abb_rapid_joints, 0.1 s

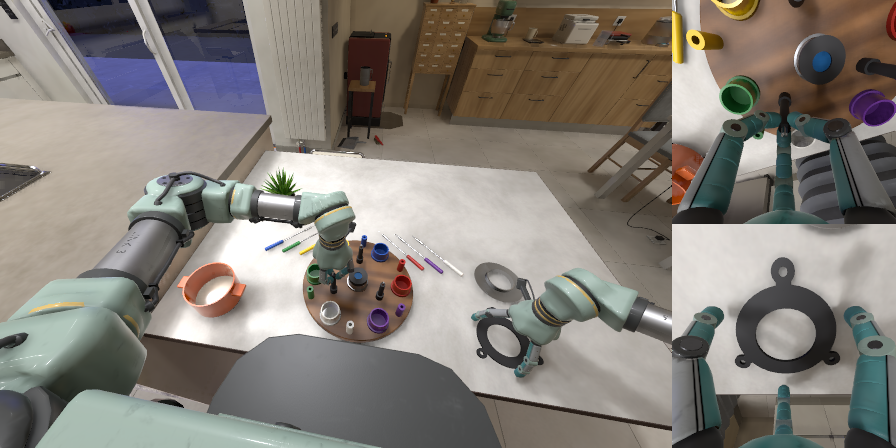R joints 65 71 -96 112 -132 78 -36, 371 -395 31, 0 0 -100, -50 -87 0, 142, tips 0 -80 147, 69 40 147, -69 39 147. L joints 78 25 -95 109 -136 102 -30, 433 71 108, 0 0 -100, 11 -99 0, 8, tips 0 13 146, 10 -6 146, -10 -6 146. Torso joints 431. Base. Camera 106 10 667, 68 11 -73, 16 -99 0
T_ROB_R: MoveAbsJ [64.9,71.3,-95.9,112.3,-132.2,77.7,-36.2], vmax, fine, tool0;
T_ROB_R: g_MoveTo 142.1;
T_ROB_R: Set_thumb [0.0,-79.9,146.8];
T_ROB_R: Set_index [69.3,39.8,147.1];
T_ROB_R: Set_middle [-68.8,39.4,147.0];
T_ROB_L: MoveAbsJ [77.9,25.2,-94.9,109.2,-135.6,101.5,-30.1], vmax, fine, tool0;
T_ROB_L: g_MoveTo 8.1;
T_ROB_L: Set_thumb [0.0,13.0,146.0];
T_ROB_L: Set_index [10.1,-6.1,145.8];
T_ROB_L: Set_middle [-9.8,-5.7,146.1];
Set_torso [431.3];
Set_base [0.0,0.0,0.0];

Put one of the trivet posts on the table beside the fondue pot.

T_ROB_R: MoveAbsJ [69.1,70.0,-94.8,117.2,-133.0,85.0,-34.4], vmax, fine, tool0;
T_ROB_R: g_MoveTo 133.9;
T_ROB_R: Set_thumb [0.0,-71.9,146.8];
T_ROB_R: Set_index [63.3,36.8,147.1];
T_ROB_R: Set_middle [-62.3,36.4,147.0];
T_ROB_L: MoveAbsJ [81.1,28.0,-93.9,111.0,-132.8,103.0,-32.3], vmax, fine, tool0;
T_ROB_L: g_MoveTo 0.0;
T_ROB_L: Set_thumb [0.0,1.8,140.2];
T_ROB_L: Set_index [-3.6,1.9,136.5];
T_ROB_L: Set_middle [5.1,3.2,136.7];
Set_base [0.1,0.1,0.0];
